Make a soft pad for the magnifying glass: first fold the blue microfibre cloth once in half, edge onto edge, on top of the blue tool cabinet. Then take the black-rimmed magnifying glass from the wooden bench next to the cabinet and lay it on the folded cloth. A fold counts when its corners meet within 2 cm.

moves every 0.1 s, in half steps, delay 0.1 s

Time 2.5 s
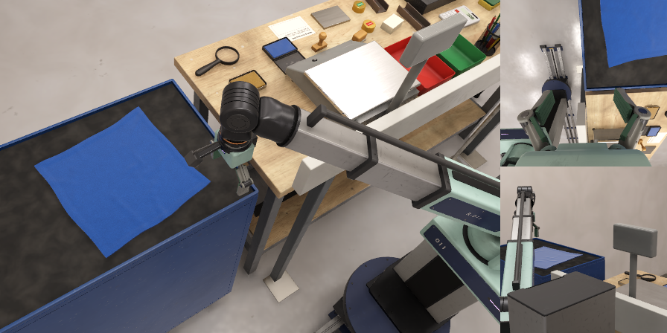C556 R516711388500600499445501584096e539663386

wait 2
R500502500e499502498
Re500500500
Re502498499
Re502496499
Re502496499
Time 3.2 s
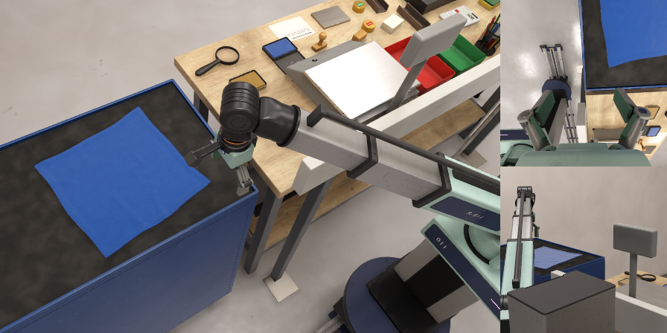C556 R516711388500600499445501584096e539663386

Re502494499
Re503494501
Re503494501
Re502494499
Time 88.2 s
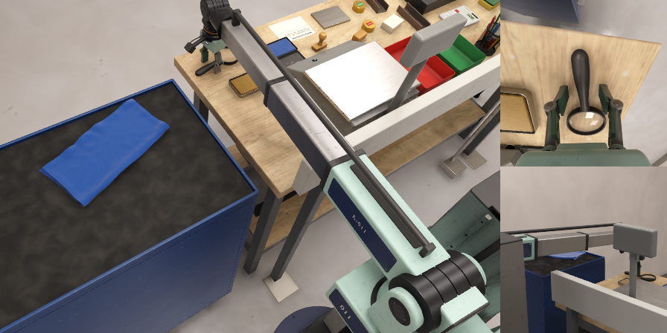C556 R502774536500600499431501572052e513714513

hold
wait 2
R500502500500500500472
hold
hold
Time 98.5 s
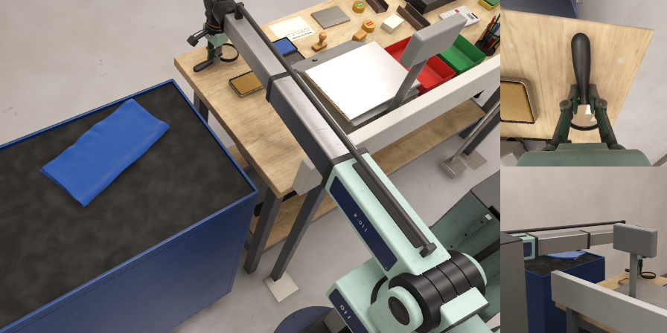C556 R504770539500600499432501573016e515711517

R500470500
R499466498
R499462498
R498458496
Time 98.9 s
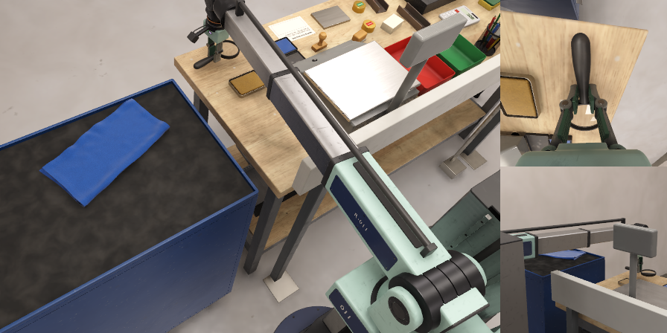C556 R504766539500600499432501573016e515707516

R497456495
R497454495
R497452493
R492450488
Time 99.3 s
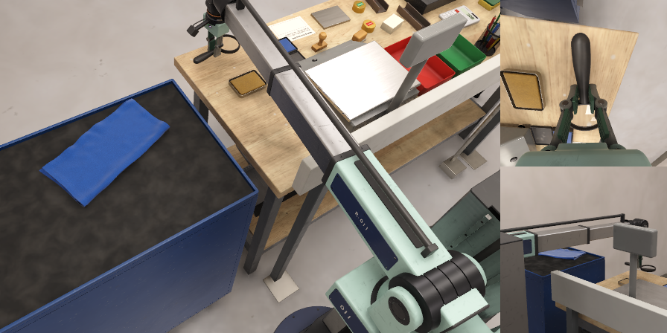C556 R504759538500600499432501573016e515701516

R487450482
R481450474
R479452470
R476452465
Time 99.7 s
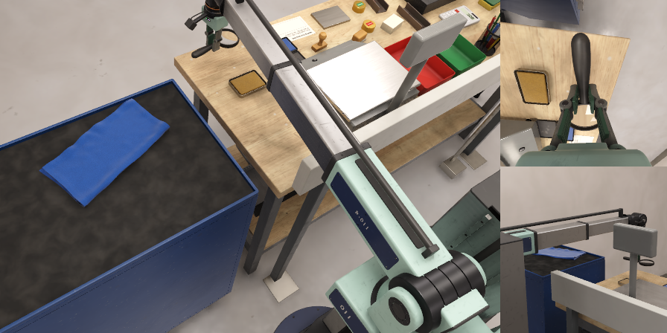C556 R502751536500600499432501573016e513694513

R474456459
R469458455500498500500
R467460450
R465462446
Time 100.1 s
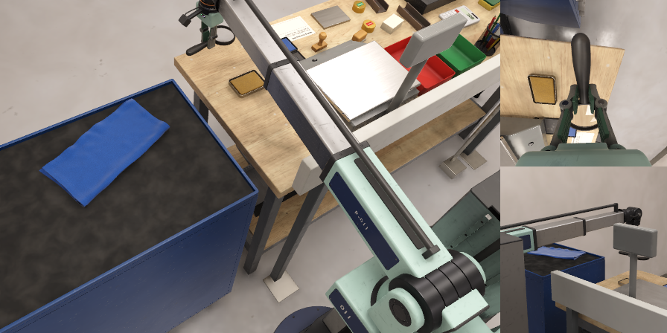C556 R497743529500600499432501573016e509686506

R463468442500498500500
R460474440500496500500
R456482437
R456486437500496500500
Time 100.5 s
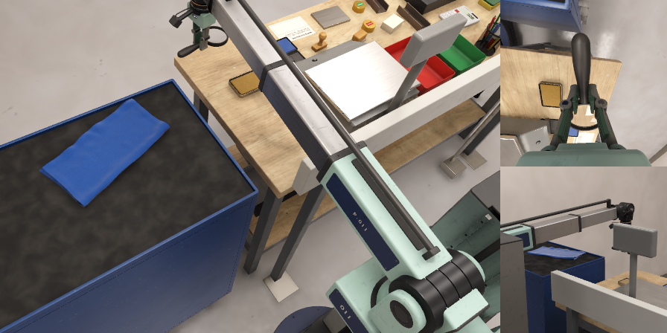C556 R492738521500600499431501572016e505683499

R457490434500496500500
R458492432500496500500
R460492431500496500500
R456494428498496501500
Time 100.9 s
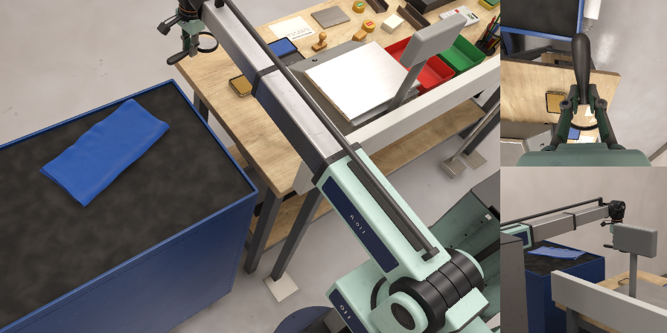C556 R485736510500600499429501571016e499681489

R453496427498496501500
R453500427500494500500
R456502428
R459504429500494500500
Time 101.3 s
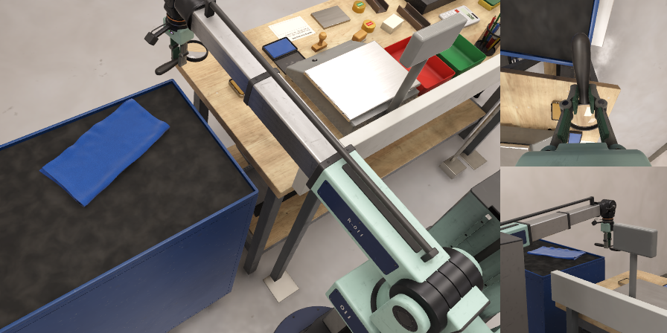C556 R478736498500600498427501569016e493681479

R460504431
R458504432500494500500
R455504431
R457504430500494500500
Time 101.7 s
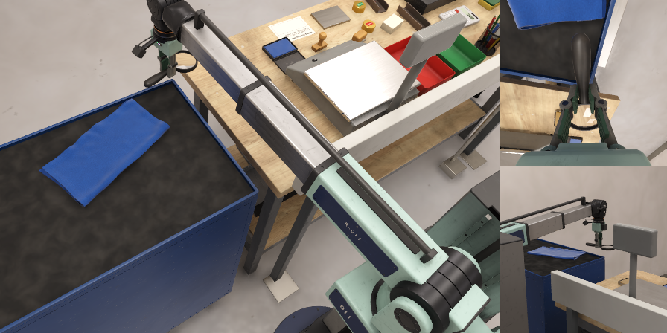C556 R471736487500600499425501567016e487681468

R459502429
R461500428500496500500
R459500429500496500500
R457498430500494500500
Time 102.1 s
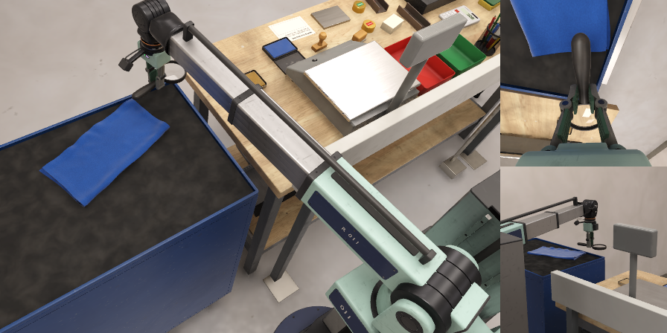C556 R463737474500600499424501564016e480682455

R456498432
R457496434500496500500
R459494433500496500500
R461494434500496500500
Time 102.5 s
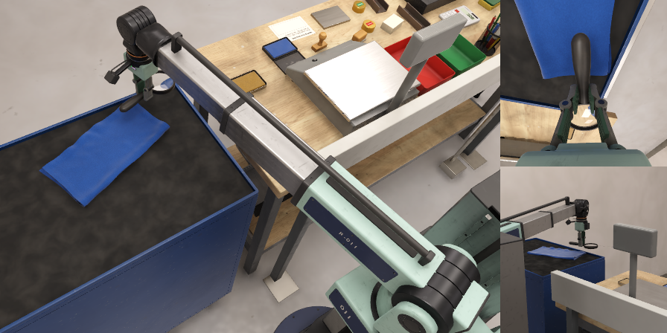C556 R456737463500600499422501562016e474681445

R463494433500496500500
R465494437500496500500
R466496439
R467500441500496500500
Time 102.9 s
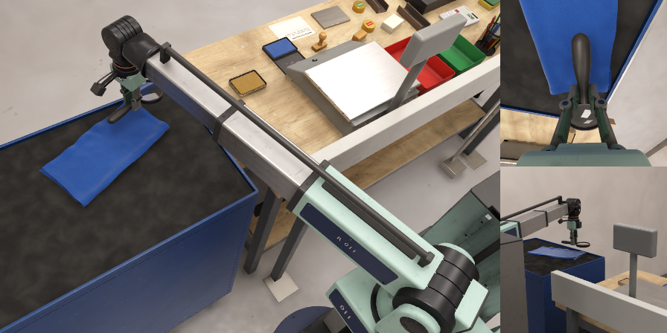C556 R451736454500600499421501561016e470681438

R468504442
R468508444
R469510450
R471512454
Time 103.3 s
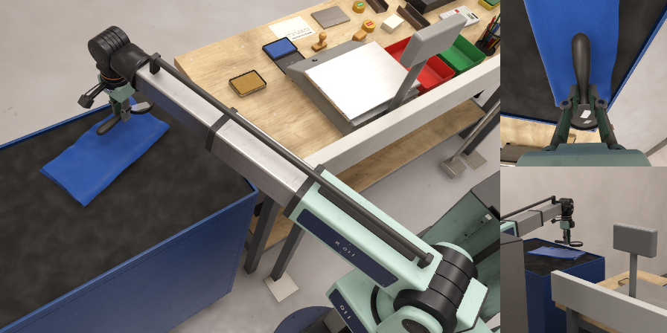C556 R445736445500600499420501560016e465681429

R473516458
R475518463498498501500
R477522467
R482522471
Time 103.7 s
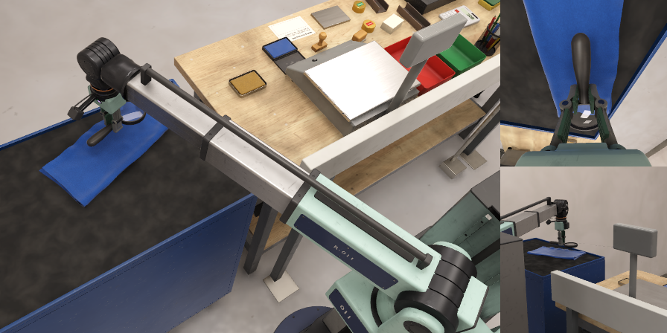C556 R441739437500600499419501559016e461683423

R485524474500500500500
R489524477
R490522480
R489522483
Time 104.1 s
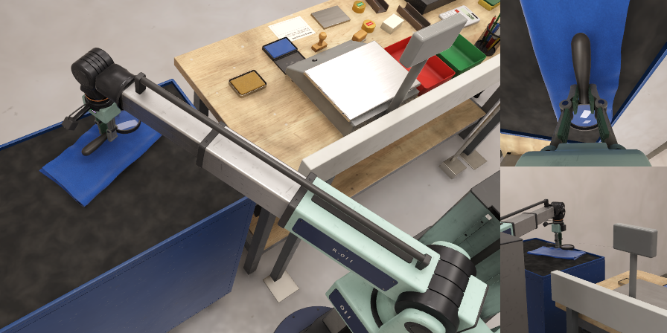C556 R438743433500600498419501559016e459687420

R491520486
R493514490
hold
hold
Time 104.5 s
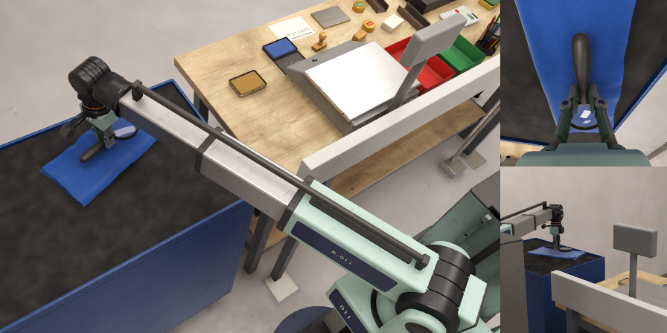C556 R437746430500600499419501559016e458690417

hold
R500500500
R500504500
R500506500
R500510500
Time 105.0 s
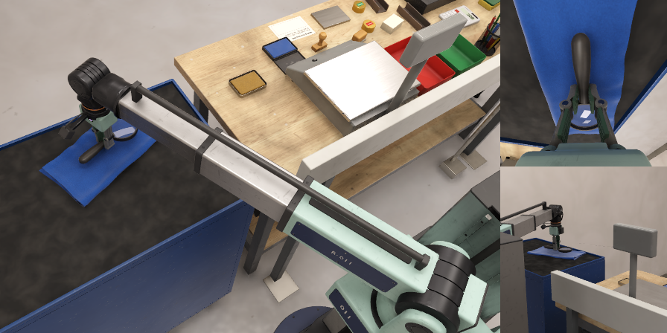C556 R436747430500600498419501559016e458690417

R499512498
R499512498
hold
R500506500
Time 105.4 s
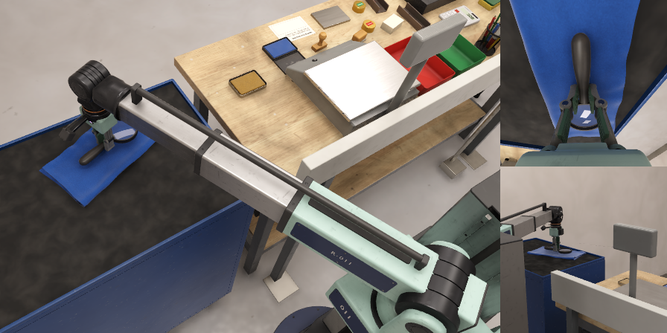C556 R436749430500600498419501559016e457692417

hold
R501504502
hold
R500502500
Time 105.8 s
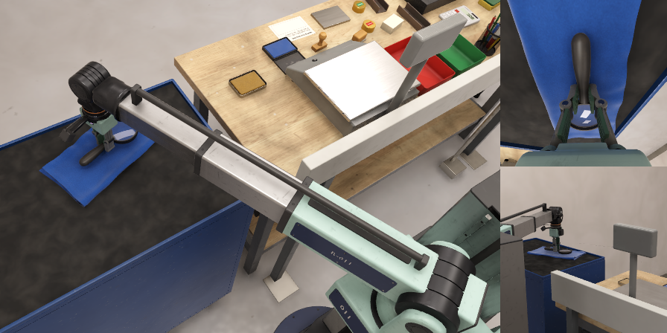C556 R436749430500600499419501559016e457693417

R500502500
R500504500
R500504500
R500504500
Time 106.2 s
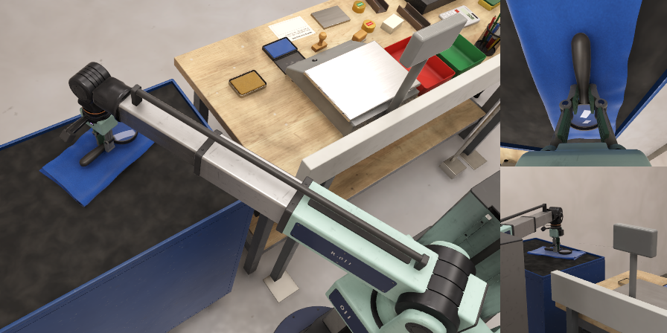C556 R436750430500600499419501559016e457693417

R500504500
R500504500
R502504499
R502504499
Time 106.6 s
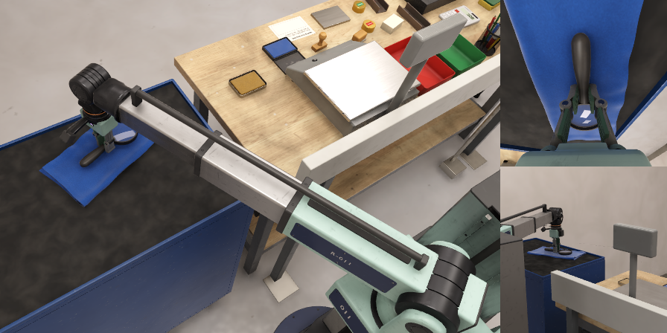C556 R436751430500600498419501559016e457694417

R502504499
R500504500
R500504500
R500500500
hold
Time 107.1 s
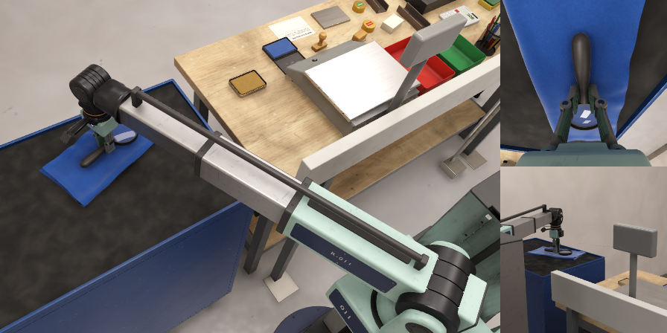C556 R436751430500600499419501559016e457694417

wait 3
R500500500
R500500500500500500514
R500500500500500500509
R500498500500500500517
R501498502
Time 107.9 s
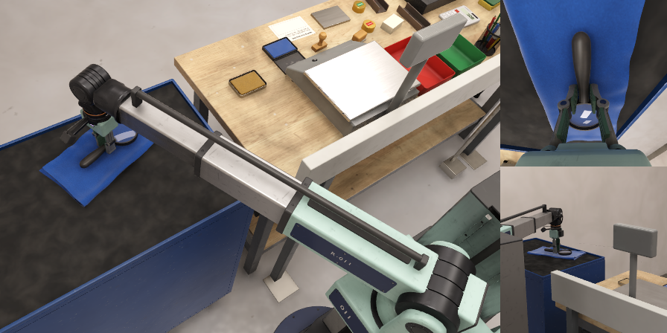C556 R436751430500600499419501559026e457694417

R499496503500500500514
R499496503
R498494501
R500490500
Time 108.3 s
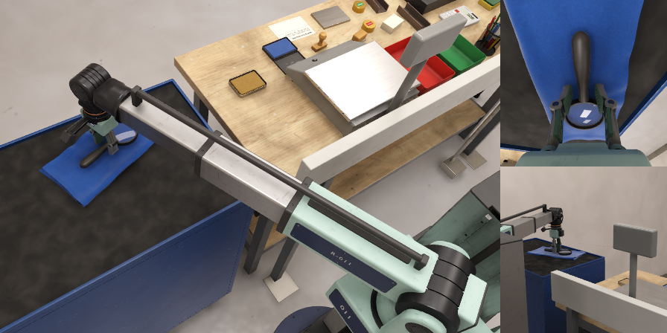C556 R436751430500600499419501559039e457694417

R500482500
R502474499
R504466498500500500540
R504460498500500500540
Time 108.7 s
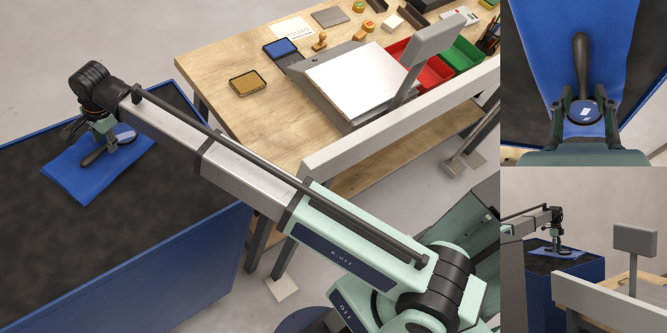C556 R436748430500600499419501559040e457692417

R505454497500500500540
R506450495500500500540
R510448493500500500539
R512448492
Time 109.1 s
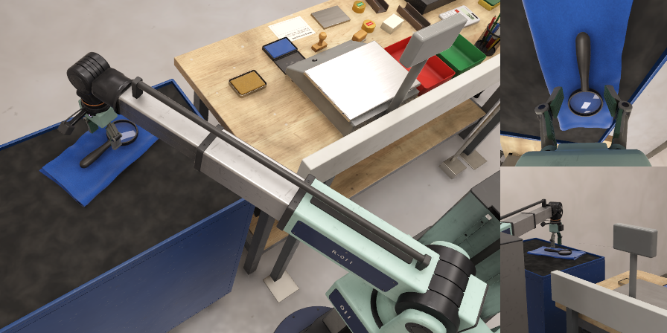C556 R437741430500600499419501559080e458685417

R514446491
R515448490
R517450489
R521452488
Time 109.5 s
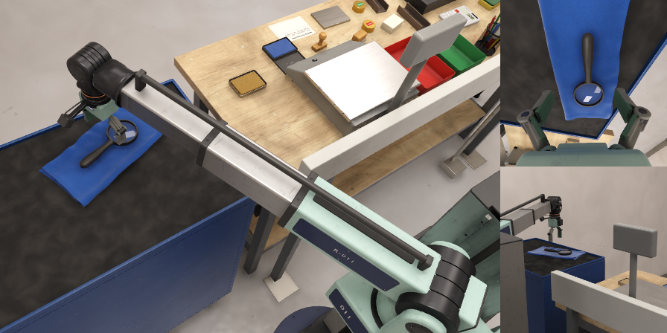C556 R439732428500600499419501559096e461676415

R524454486
R526456485
R528458484
R529464486
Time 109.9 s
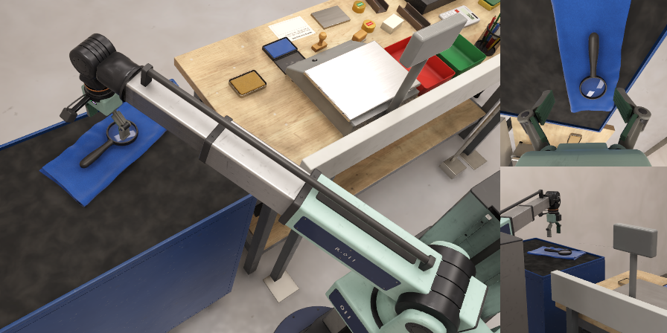C556 R443725426500600499419501559096e464671413

R527468487
R523474489
R520478490
R514486493
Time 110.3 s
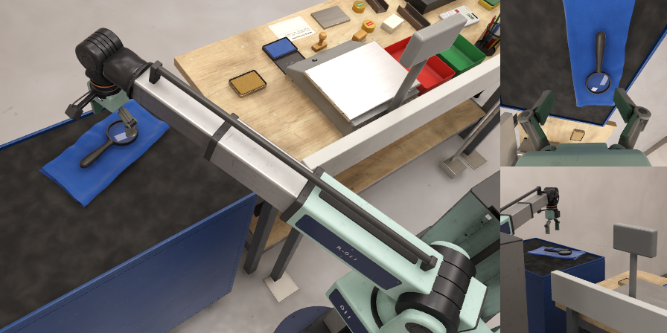C556 R447719424500600499419501559096e468666411

hold
hold
hold
hold
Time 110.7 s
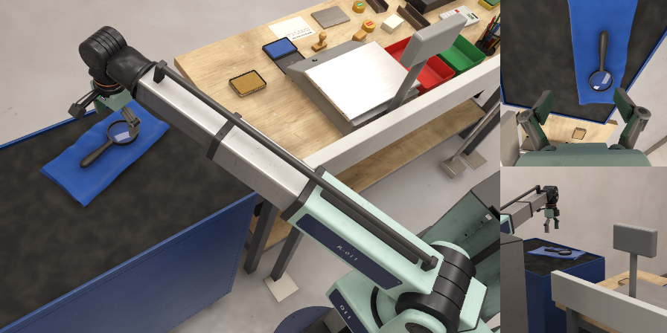C556 R449718423500600499419501559096e470665410

hold
hold
hold
hold
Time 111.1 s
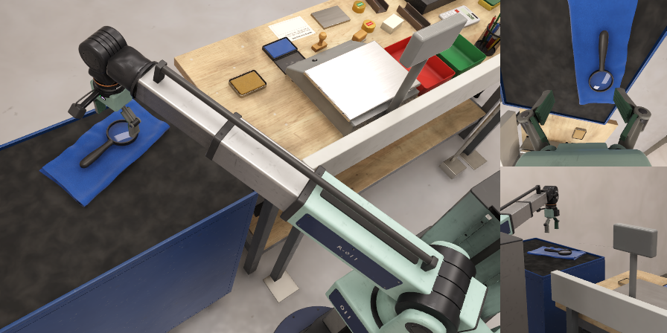C556 R449718423500600499419501559096e470665410

hold
hold
hold
hold
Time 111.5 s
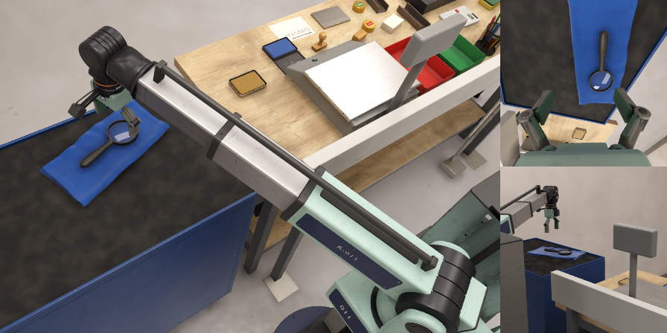C556 R449718423500600499419501559096e470665410

done
